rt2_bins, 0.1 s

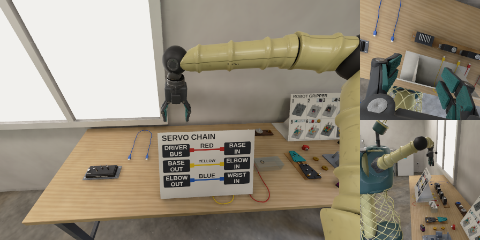R 640 -46 1137, 7 0 -100, -7 -100 -1, 81. Base. Head -6 37. Camera 137 -10 1493, 80 -8 -60, -10 -99 0

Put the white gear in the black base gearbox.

0 135 111 122 128 128 126 83 128 128 128 128 128
